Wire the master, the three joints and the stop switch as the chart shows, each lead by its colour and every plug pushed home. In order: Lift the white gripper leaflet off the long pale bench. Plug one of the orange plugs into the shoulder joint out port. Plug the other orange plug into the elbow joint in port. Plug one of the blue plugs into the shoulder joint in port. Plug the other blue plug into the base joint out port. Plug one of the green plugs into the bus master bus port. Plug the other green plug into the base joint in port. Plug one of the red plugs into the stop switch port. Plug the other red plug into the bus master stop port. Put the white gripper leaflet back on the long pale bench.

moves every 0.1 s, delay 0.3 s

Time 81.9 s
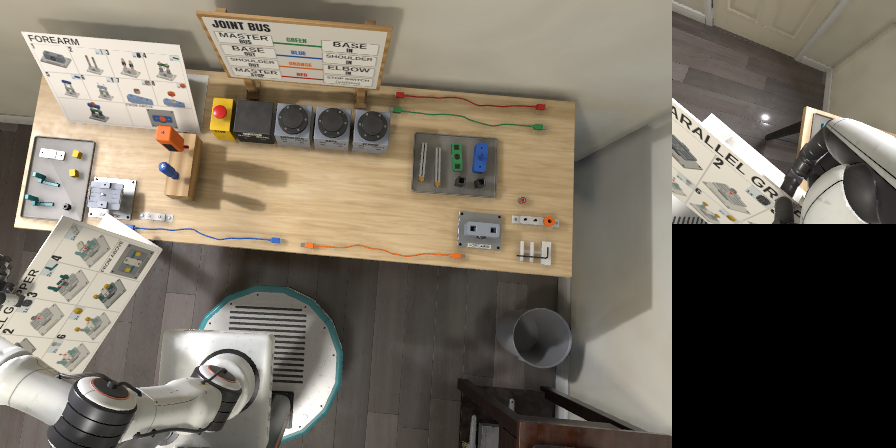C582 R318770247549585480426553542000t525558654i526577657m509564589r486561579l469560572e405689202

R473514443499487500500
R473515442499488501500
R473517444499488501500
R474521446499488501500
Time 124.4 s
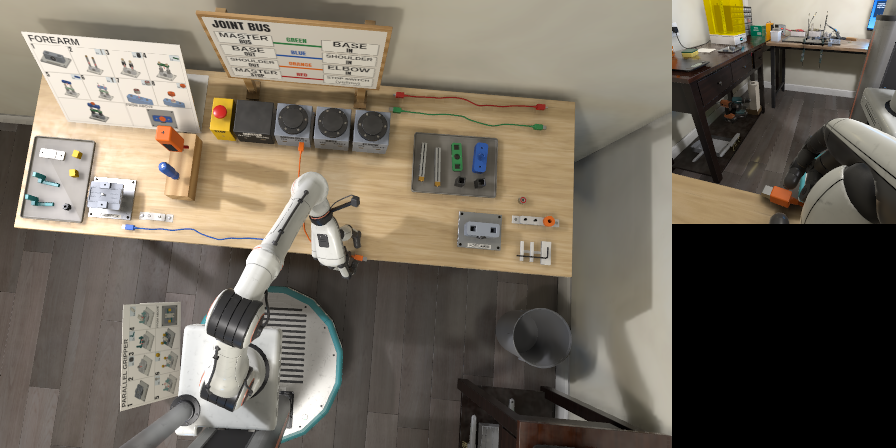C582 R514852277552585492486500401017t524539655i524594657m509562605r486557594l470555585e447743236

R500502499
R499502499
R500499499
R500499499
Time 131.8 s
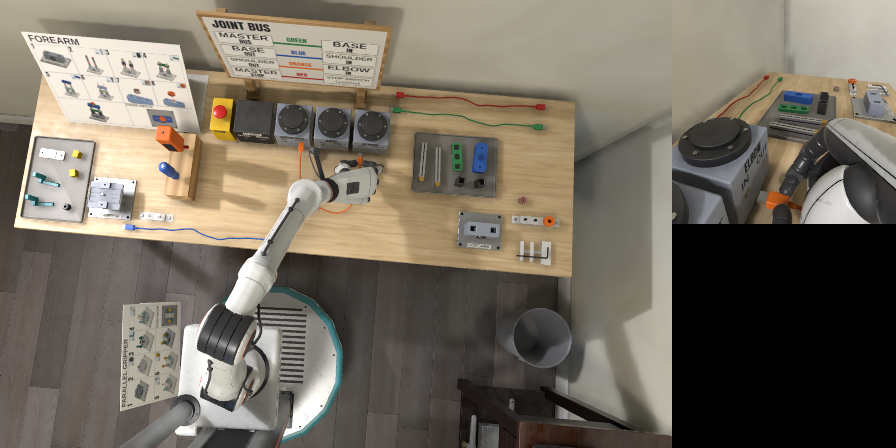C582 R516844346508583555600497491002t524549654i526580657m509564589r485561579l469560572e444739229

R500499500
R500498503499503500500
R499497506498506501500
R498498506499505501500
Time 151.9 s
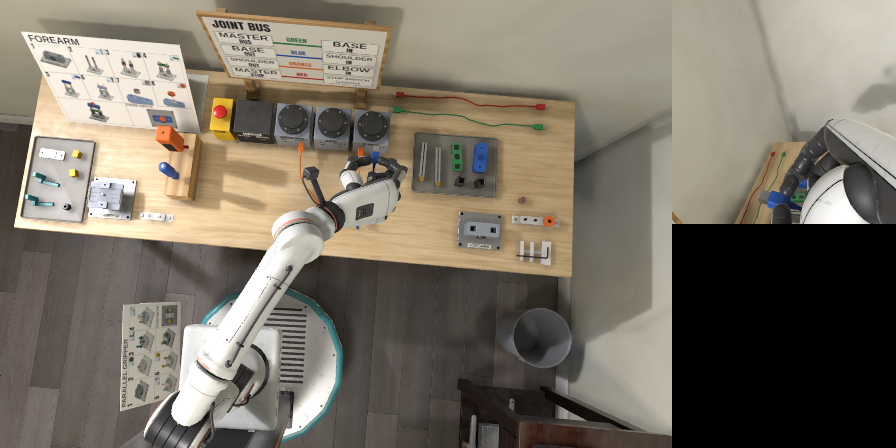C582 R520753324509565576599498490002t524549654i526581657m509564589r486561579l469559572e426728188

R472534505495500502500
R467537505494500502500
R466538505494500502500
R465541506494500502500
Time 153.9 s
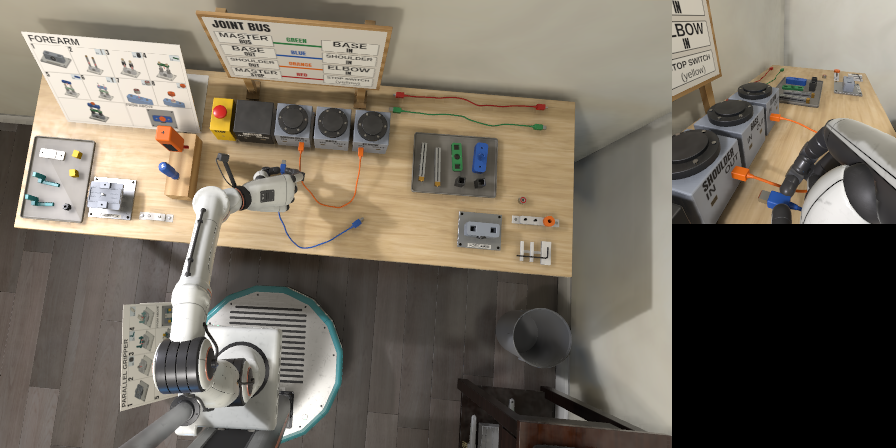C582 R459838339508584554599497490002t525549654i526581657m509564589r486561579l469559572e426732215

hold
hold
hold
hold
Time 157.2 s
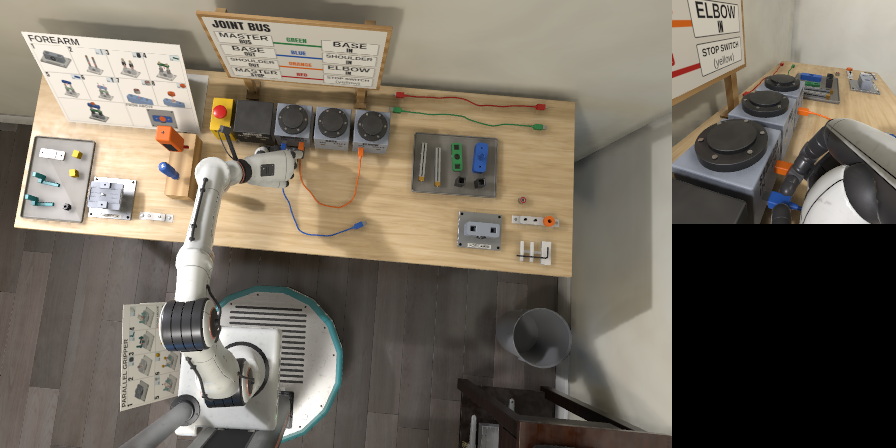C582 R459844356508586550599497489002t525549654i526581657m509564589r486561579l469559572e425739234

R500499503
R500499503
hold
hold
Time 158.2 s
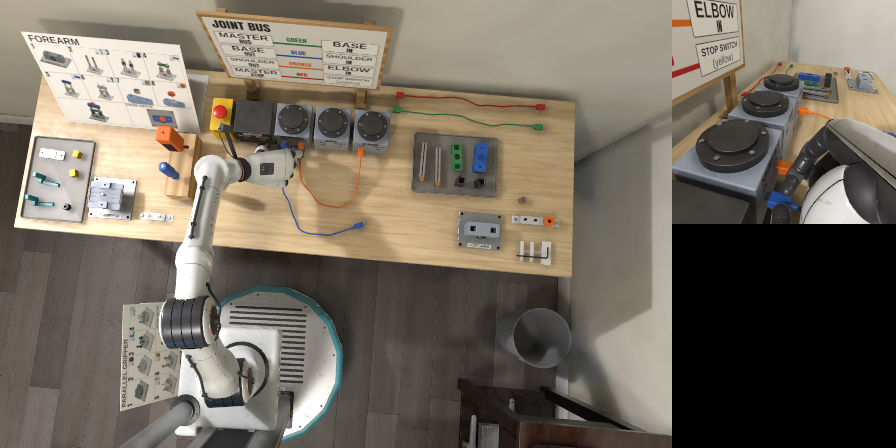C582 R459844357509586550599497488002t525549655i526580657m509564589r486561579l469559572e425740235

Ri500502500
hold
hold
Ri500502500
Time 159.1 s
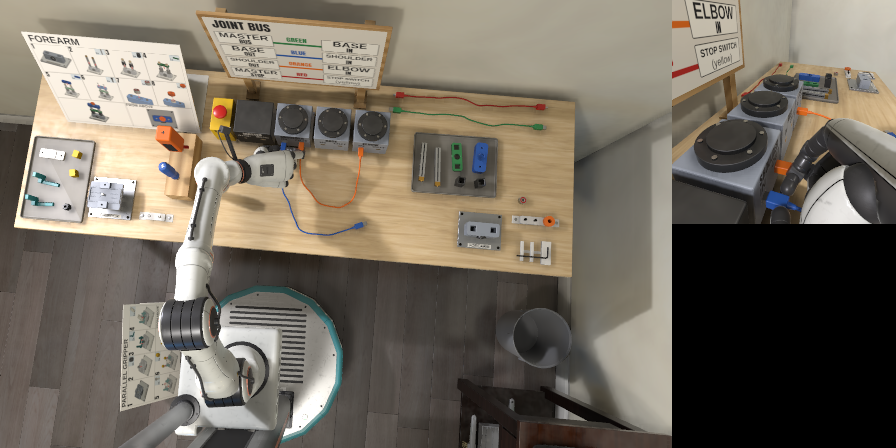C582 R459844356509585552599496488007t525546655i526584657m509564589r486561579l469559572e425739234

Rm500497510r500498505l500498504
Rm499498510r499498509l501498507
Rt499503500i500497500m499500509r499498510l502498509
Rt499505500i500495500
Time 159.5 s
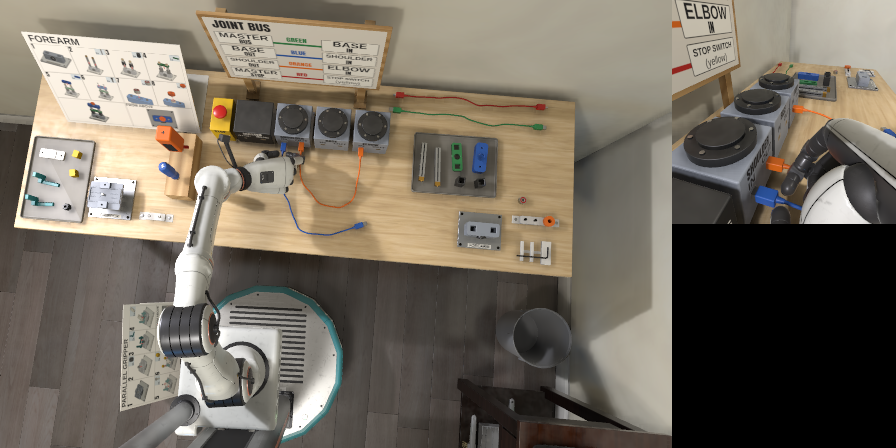C582 R458845353509584553599497489006t525546655i525585657m509563592r487559581l468558574e425738231

Ri501495500
Rt500504500i501494500
Ri501494499m500500501
Rt501500499i500497498
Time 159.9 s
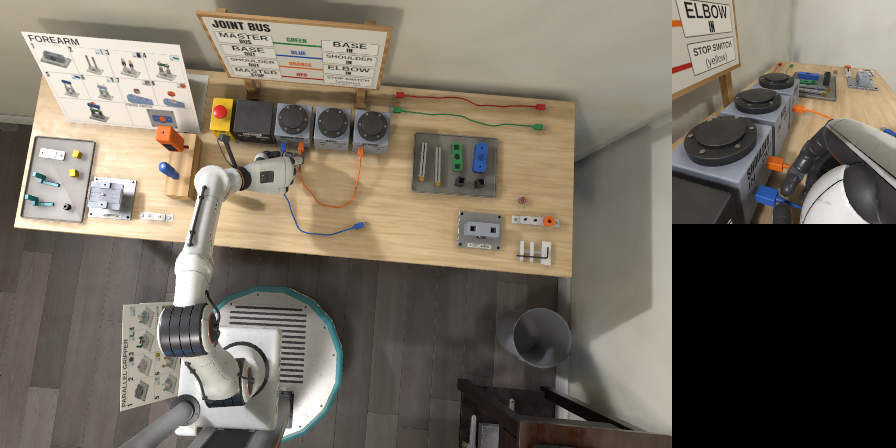C582 R458845353509584553599497489000t524551655i525583657m509562604r486557594l470555585e425738231

Rt501505496i501494495m500500497r500501497l500501497
Rt502511494i502490493m500499495r500500496l501500496
Rt502513494i502489494r500500496l501501496
R501499501i502488494m500500495r500500496l501501496
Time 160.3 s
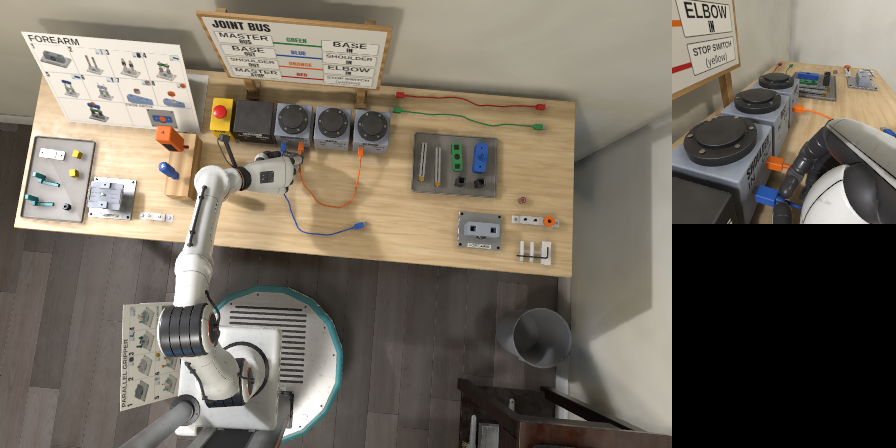C582 R458845353509584553599497489000t524552655i526580658m509562605r486557594l470555585e425738231

R500498503500501500500m500500495r500500496l501501496
R500498505t502513494m500500496r500501496
R499498506501501500500m500500496r500501496l500501497
R499497507501501500500m500500496r500501496l500501497
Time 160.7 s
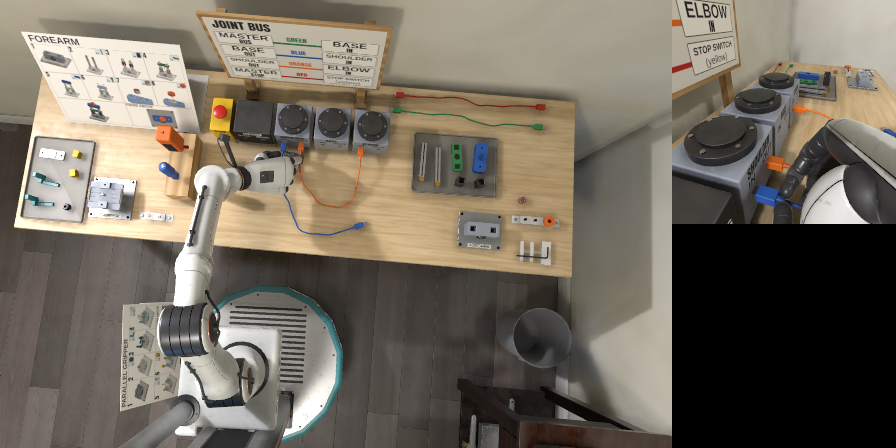C582 R458845353509584553599497489000t524552654i526580657m509561599r486557588l470557579e425738231

R500497507500501500500m500500496r500501496l500501497
R500497507m500501497r500501496l500501497
R500498508
Ri503487492m500502498r499502498l500501498
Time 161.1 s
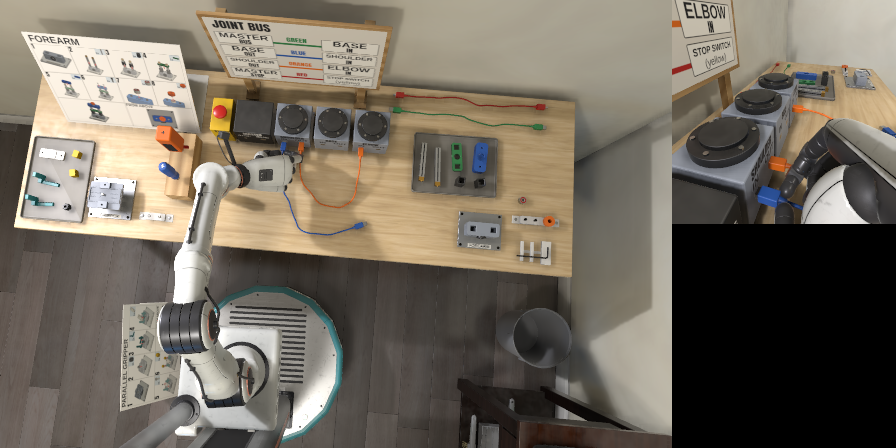C582 R458845354510584553599497487000t522552654i526581657m509561594r486558584l470558576e425739233

hold
hold
R500498502
R500498500t503509496i501489495r500501500
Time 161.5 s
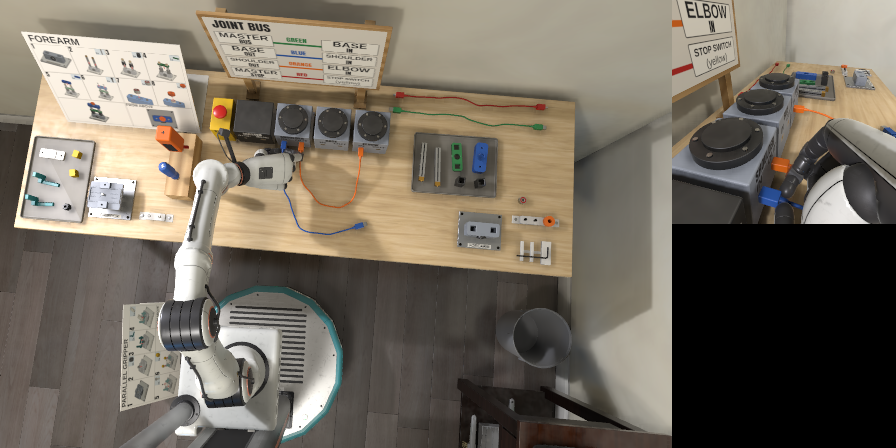C582 R458845355510584553599497486000t522552654i526581658m509563590r486559580l469559572e425740234

R500498499t501503499i500496499
R500499498t500499500i500501500r500499500
R499499498r500499500
Rt499498500i500503500
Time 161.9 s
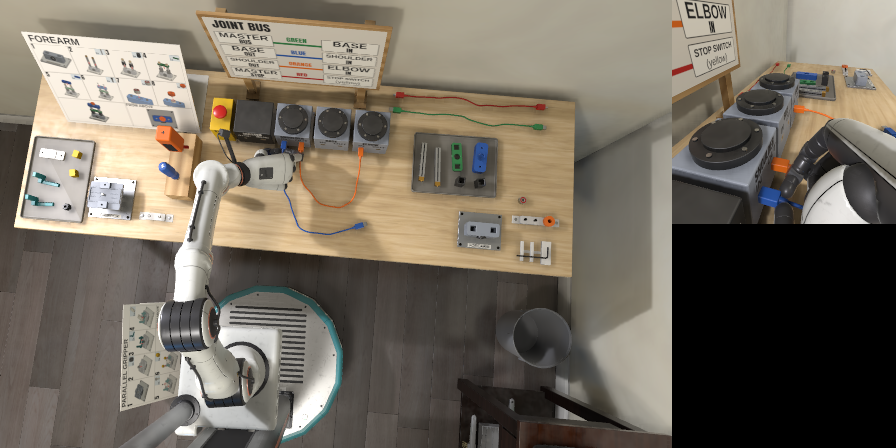C582 R458845355510584553599497486000t522552655i526581658m509563590r486560580l469559572e425739234

R500499499t500497500i500503500
Ri500503500
Rm500499503r500500502l500499502
Rt501499500i500501499m500499508r500497504l501496504
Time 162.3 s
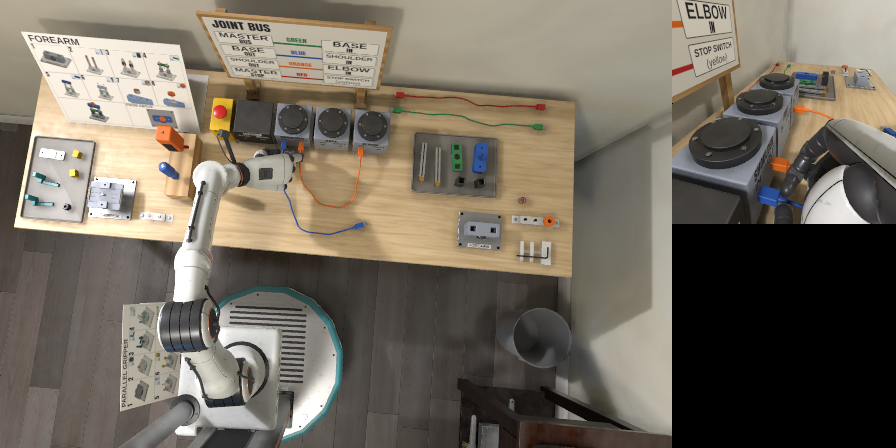C582 R458845355510584553599497487001t522550655i526583658m509563590r486559580l469559572e425739233

R500497498501501500500m500499508r500498508l500499506
R500487493502503500500t502500500m500500509l501499504
R502476486504506501500t501498500i499502500m500500508r500500504l501499507
R511471475505510502500t501492500i499507500m500500503r500500503
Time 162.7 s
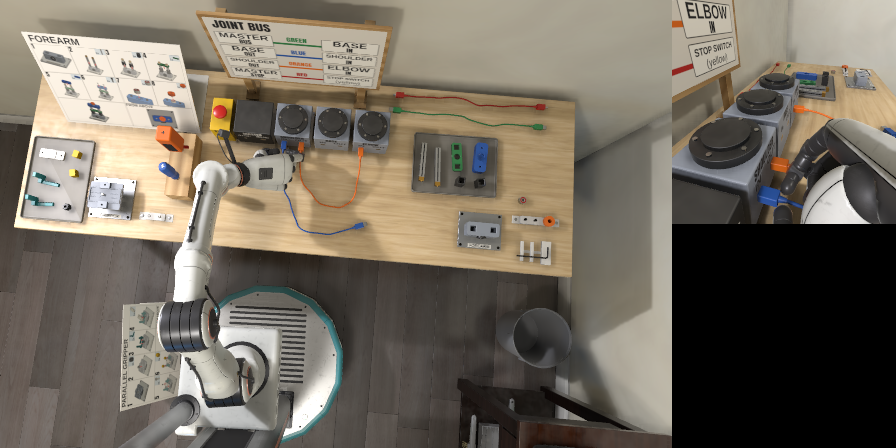C582 R458845355510584553599497486004t523548654i526585657m509562595r486557583l469557575e425739233

R523472466505515502500t500492500i499507499m500500503r500500503l501499505
R532475461504519502500r500500503
R537480457503521503500i499502500r500500503
R540487455503522503500m500500501l500500501
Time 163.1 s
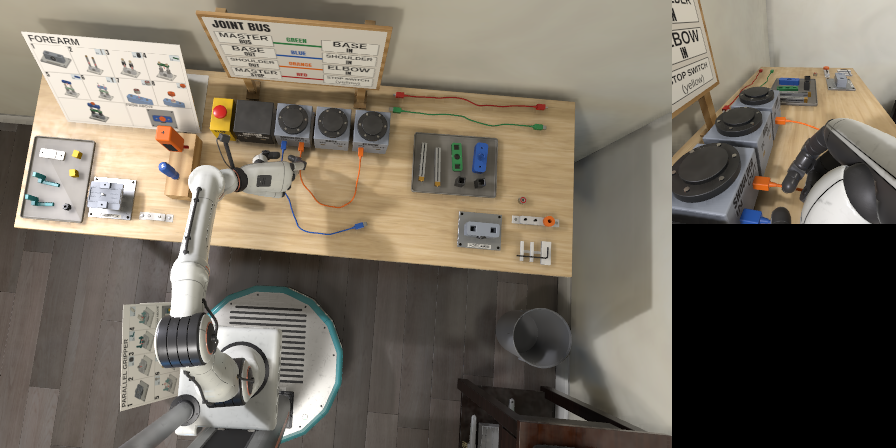C582 R460836349514582556597499477008t524546654i525588657m509562603r486557589l470556582e425736226

R540494454501523502500r500500502
R539504454499525502500
R537514455497525502500
R534522459495524502500
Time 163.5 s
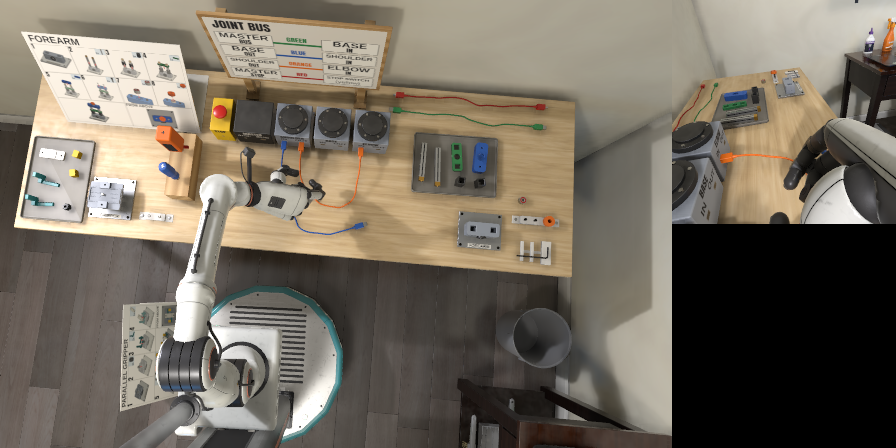C582 R476827331527579555587505450016t524540654i524593656m509562605r486557593l470555584e428732216

R532525461494524501500
R528523467495521501500
R523521472495518501500
R519517477496515500500
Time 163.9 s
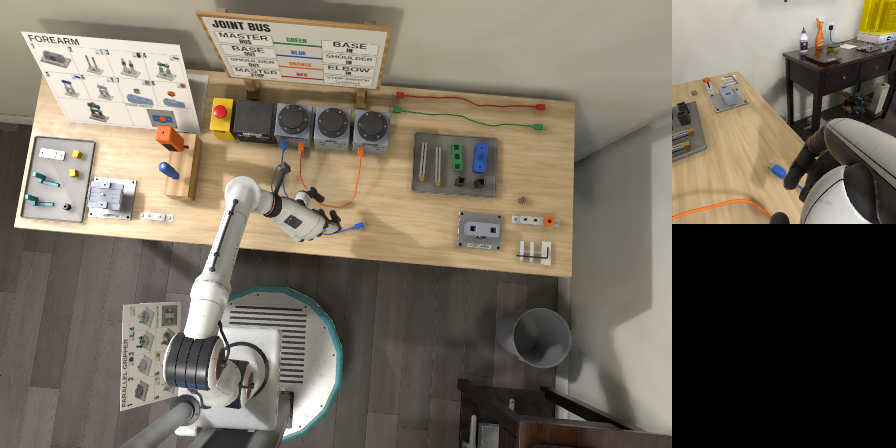C582 R492832311541582541564506423016t524540654i524594657m509562605r486557594l470555585e431732217

R515513482497511500500
R508506490498506500500
hold
hold
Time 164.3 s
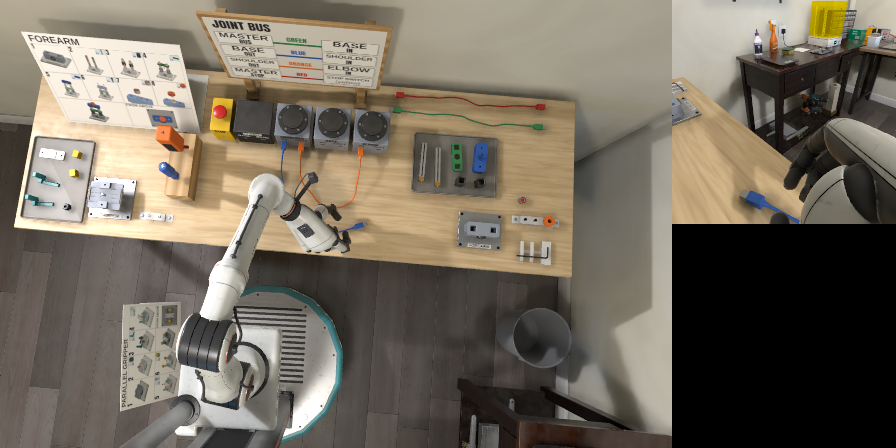C582 R504842297549584522539501408016t524540654i524594657m509562605r486557594l470555585e435736225

R500500499
hold
hold
R509506504500501500500
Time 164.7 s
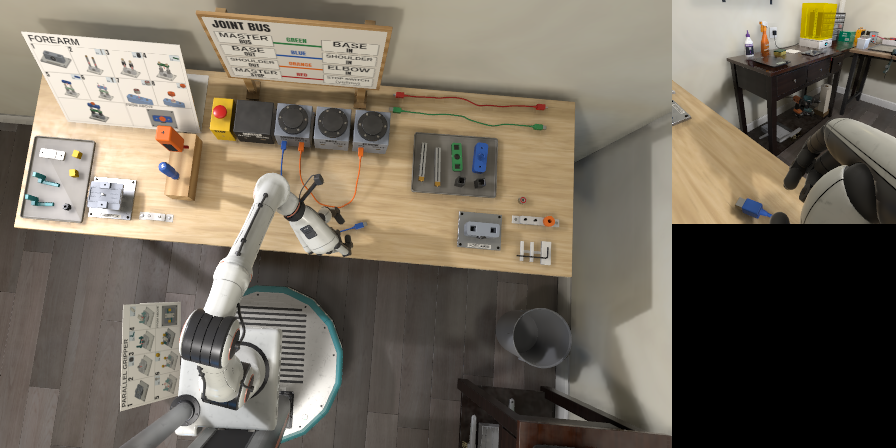C582 R505843295550585519536500407016t524540654i524594657m509562605r486557594l470555585e437737227

R518512508
R521515508
R518514506
R511513504
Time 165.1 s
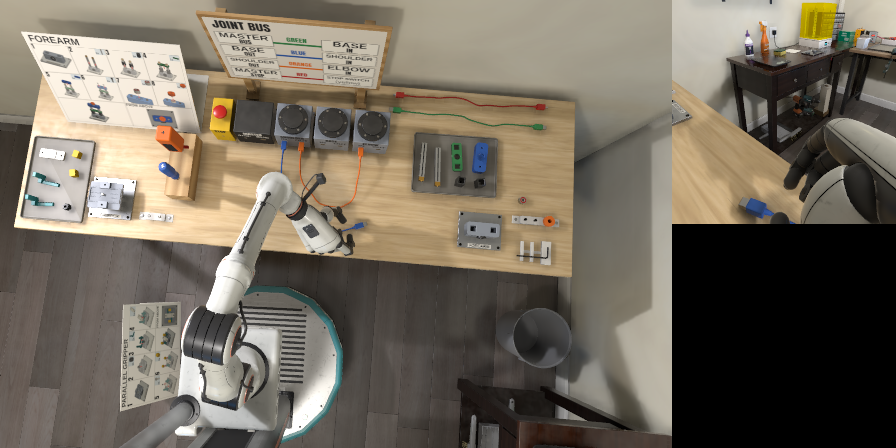C582 R508845296550585518535500406016t524540654i524594657m509562605r486557594l470555585e437737229

R505511502500500500500
R501505500
R500501499
R500499499501500500500
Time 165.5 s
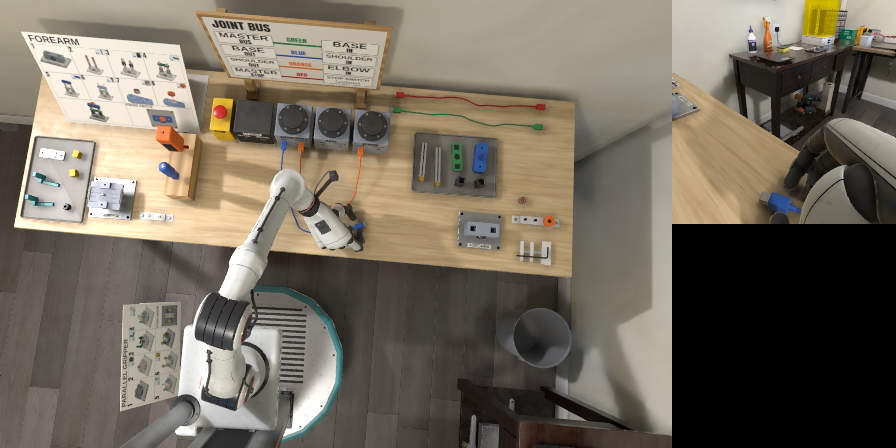C582 R514852299550585518535500406016t524540654i524594657m509562605r486557594l470555585e442741235

hold
hold
R500500500
R500502500
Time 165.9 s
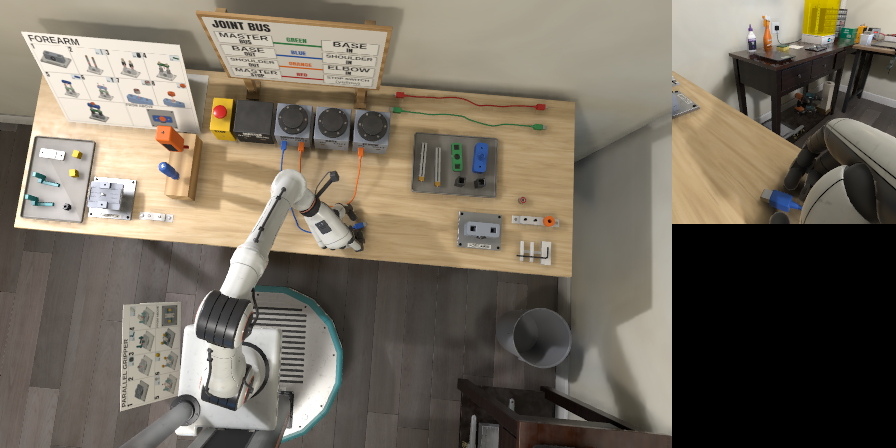C582 R515853299550585518534500406016t524540654i524594657m509562605r486557594l470555585e442742236

R500502500500501500500
R500502499
R500502499
R500499499
hold
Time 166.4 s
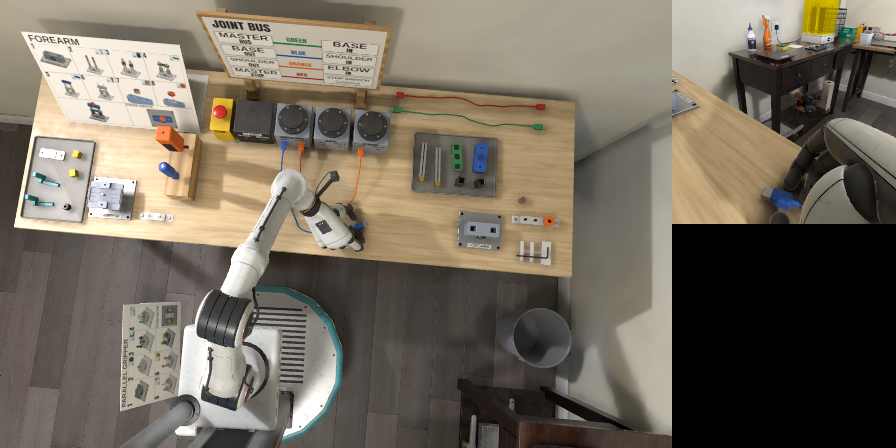C582 R515854300550585518534500406016t524540654i524594657m509562605r486557594l470555585e442743237

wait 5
Rt500503500i500497500
Rt500505500i500495500
hold
Ri500495500
Rt500501500i501495500
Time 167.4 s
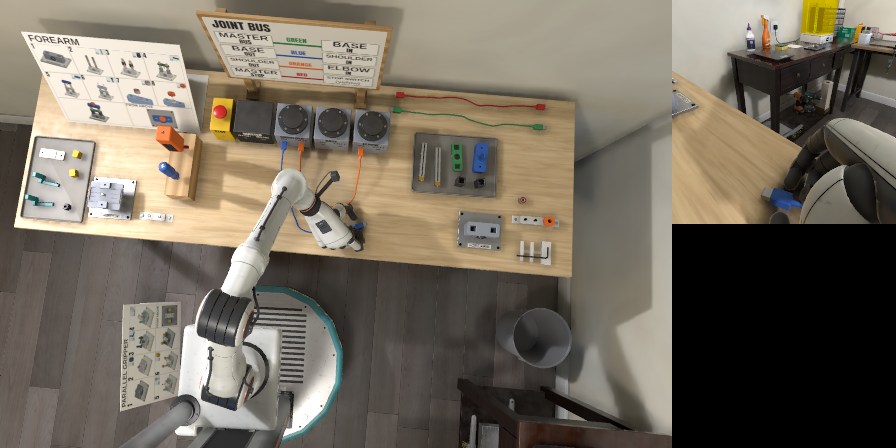C582 R515854300550585518534500406016t524540654i524593656m509562605r486557594l470555585e442743237

Rt500501500i501495500
Rt500503500i501495500
Rt500503500i500495500
Rt500504500i500495500
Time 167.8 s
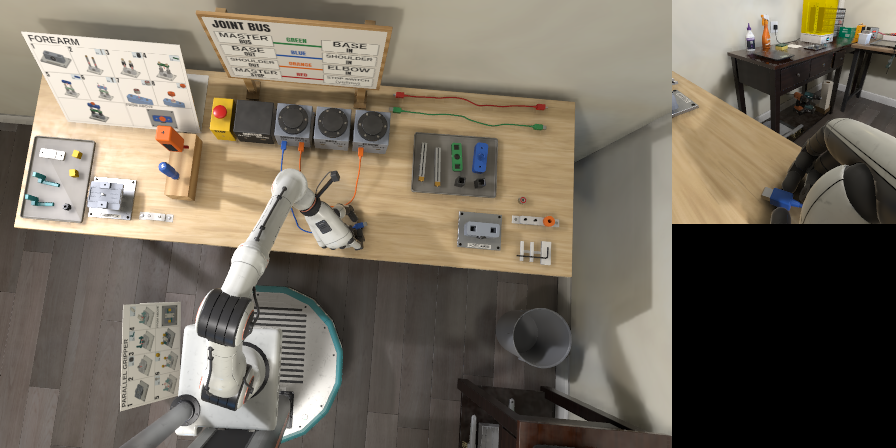C582 R515854300550585518534500406008t524545654i525587657m509562605r486557594l470555585e442743237

Rt500502499i500496498
Rt501511495i502489493m500500497r500501497l500501497
Rt503519490i504481488m500499495r500500496l501501496
Rt503521489i504480487r500500496
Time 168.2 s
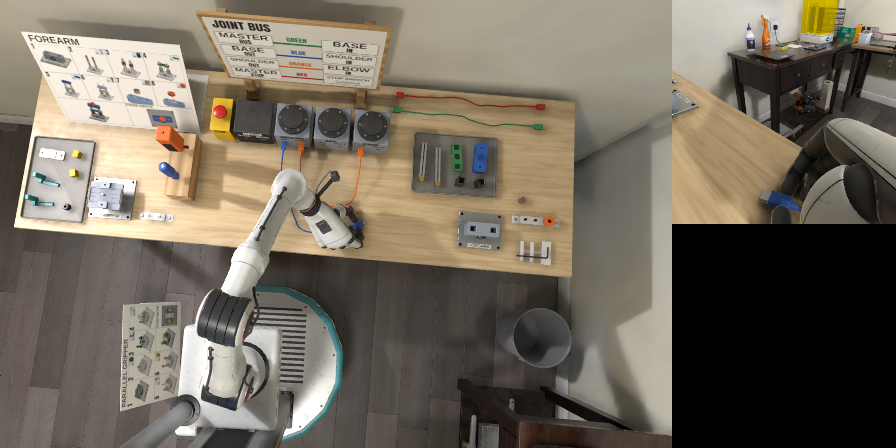C582 R515854300550585518534500406003t524547655i526582657m509562605r486557594l470555585e442743237

Rt503522489i504478487m500500495r500500496l501501496
Rt503522490m500500495r500500496
Rm500500496r500500496l501501497
Rm500500496r500501496l500501497
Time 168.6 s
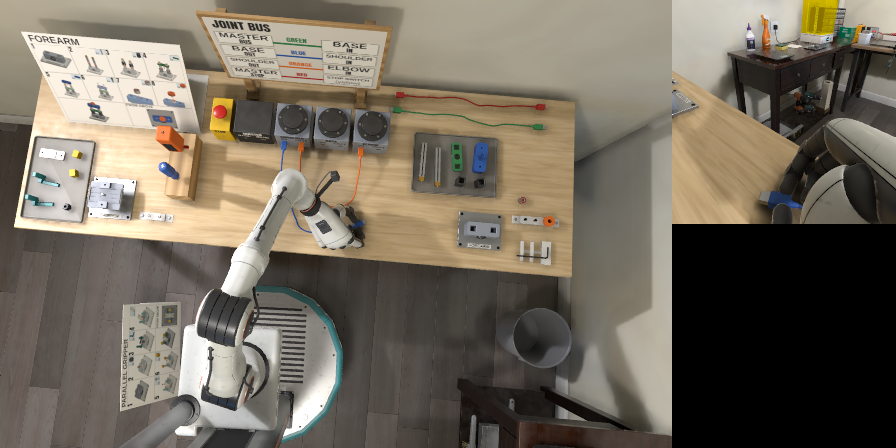C582 R515854300550585518534500406000t524549653i527581656m509561601r486557591l470556582e442743237

R499497500501499500500m500500496r500501496l500501497
R498491501501495500500m500500496r499501496l500501497
R497484502502491500500m500501497r499501497l500501497
R495478504503487499500
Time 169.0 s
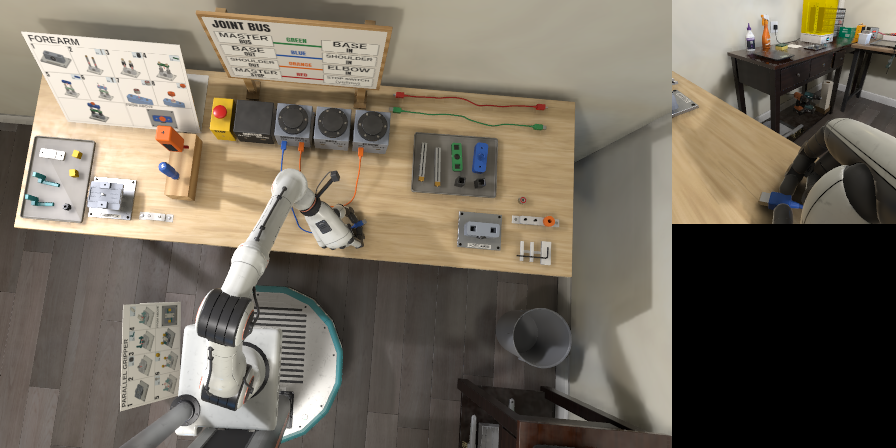C582 R515854300550585518534500406000t523550654i526581657m509561595r486557585l470558577e442743237

R492473508503483499500m500502498r500502498l500501498
R489474513503481499500
R488477518503480499500
R486480522503479498500t505522489r499502499
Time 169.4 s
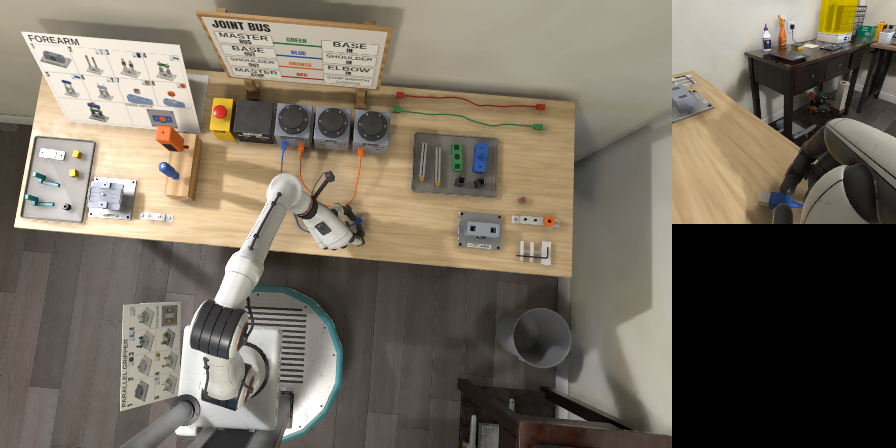C582 R514848302548584527545503411001t523550654i526581657m509562591r486559581l469559573e439738230

R485482524502479498500
R485486525502479498500
R487491526501479498500
R490500528499479499500
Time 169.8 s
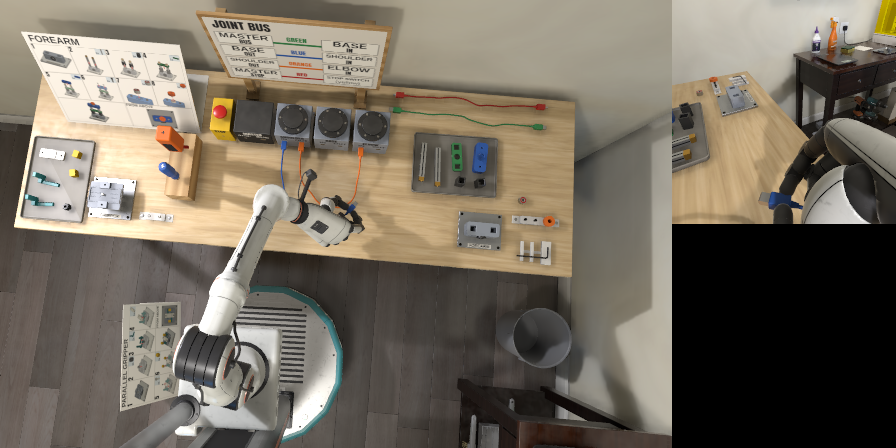C582 R508837310538582543570505429001t523550654i526581657m509564589r486560580l469560572e435733218

R493508529497480499500
R495515527497482499500
R497517524497485499500
R499515519498488499500
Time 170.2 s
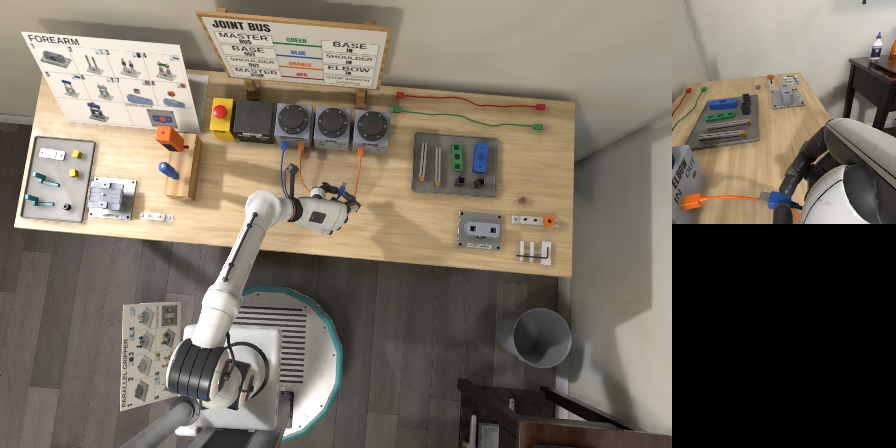C582 R501834323525581554589503455001t524550654i526581657m509564589r485561579l469560572e433731213

R500512515499491500500
R500507507499495500500
hold
R500499499501500500500
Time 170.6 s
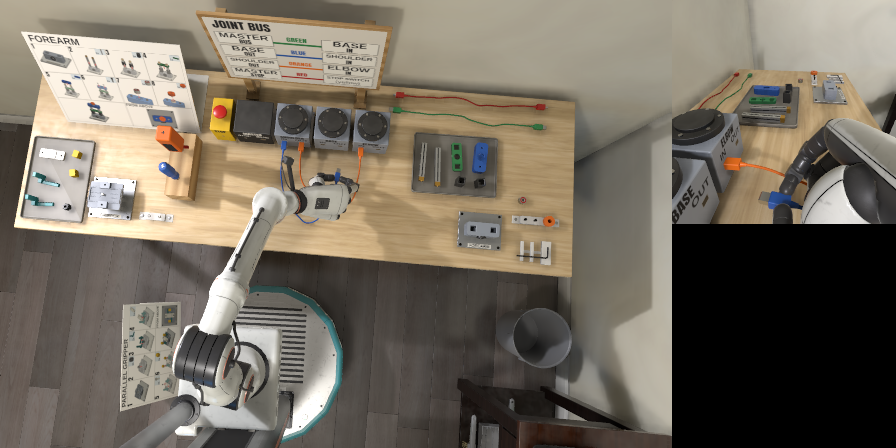C582 R499841334513583554597499477001t524550654i526581657m509564589r485561579l469560572e435733219

hold
hold
R502500509500499500500
R503501518499499499500
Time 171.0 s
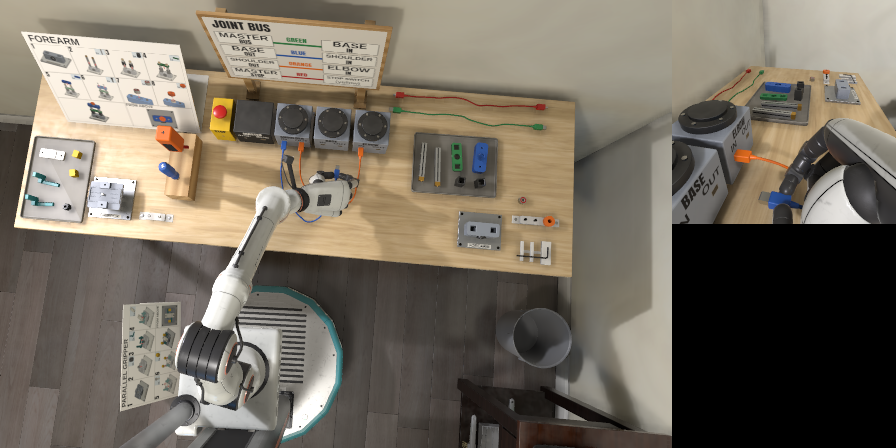C582 R499843336511584554598499481001t524550654i526581657m509564589r485561579l469560572e436734221

R503502521499499499500
R501501519500498499500
R501500515
R501500511500499499500
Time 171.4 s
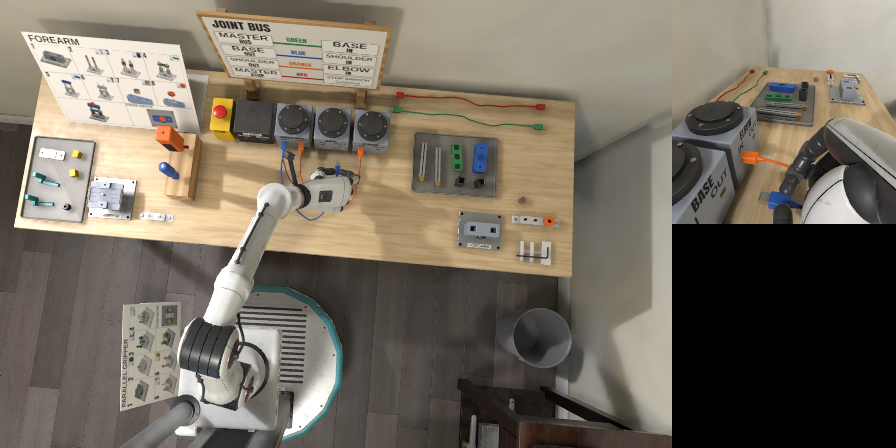C582 R499843339511584554598499482001t524550654i526581657m509564589r485561579l469560572e437735224

R501499505
hold
hold
hold
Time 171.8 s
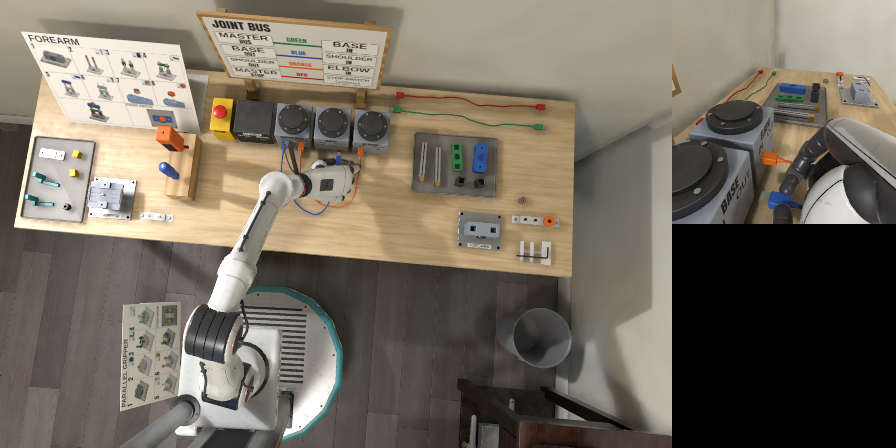C582 R500844347511584553599498484001t524550654i526581657m509564589r485561579l469560572e438738230

R500499503500502500500
R499498507499503500500
R499498507499503500500
R500499505
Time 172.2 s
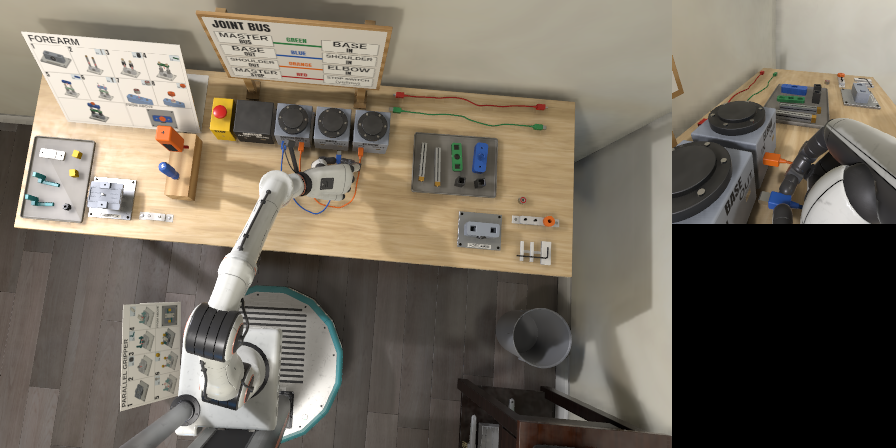C582 R500844348511584553599497484001t524550654i526581657m509564589r485561579l469560572e438738230

R500499504
R500499503
R500499503
R500499503
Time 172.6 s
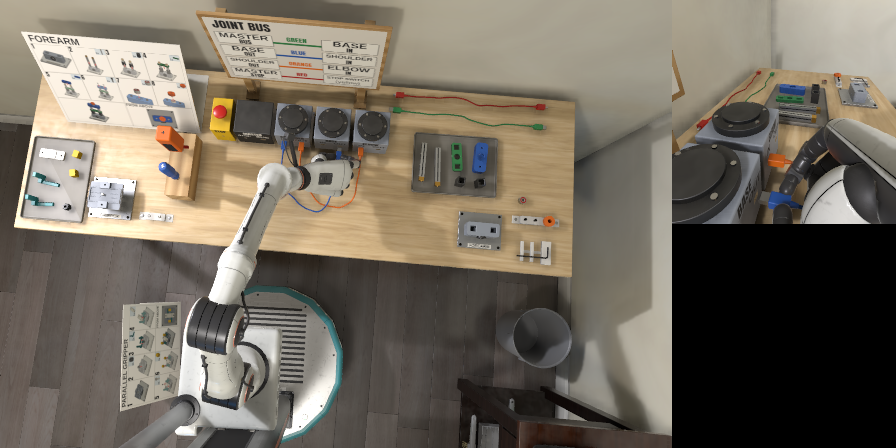C582 R500844351513585551598497480001t524550654i526581657m509564589r485561579l469560572e438740233

hold
hold
R499498502500501500500
R499498504500503500500
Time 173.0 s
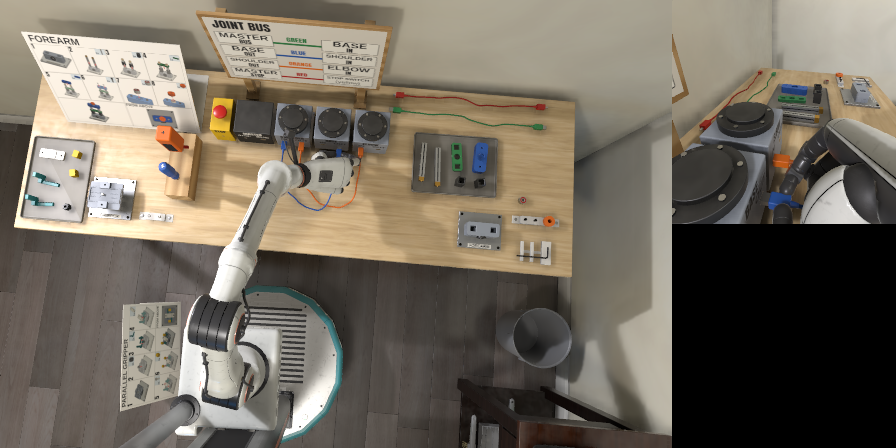C582 R500844352513585551598497480001t524550654i526581657m509564589r485561579l469560572e438740234

R499498506500505500500
R499498507501504500500t505522490
R500498508501502500500
R501498509
